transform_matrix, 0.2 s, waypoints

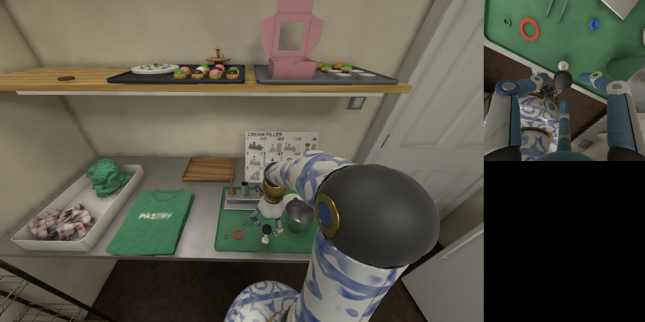R 380 -23 140, 0 0 -100, -19 -98 0, 55, tips 0 -36 146, 31 18 147, -31 18 147. Base. Camera 26 137 720, 79 -13 -60, -16 -99 0
matrix: 0.982 -0.187 0.002 0.380 -0.187 -0.982 0.002 -0.023 0.001 -0.003 -1.000 0.140; gripper: 0.055; thumb: 0.000 -0.036 0.146; index: 0.031 0.018 0.147; middle: -0.031 0.018 0.147
base: 0.000 0.000 0.000

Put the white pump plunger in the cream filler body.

matrix: 0.982 -0.191 0.003 0.379 -0.191 -0.982 -0.004 -0.018 0.004 0.003 -1.000 0.116; gripper: 0.054; thumb: 0.000 -0.035 0.146; index: 0.030 0.017 0.147; middle: -0.030 0.017 0.147
base: 0.001 0.000 0.000
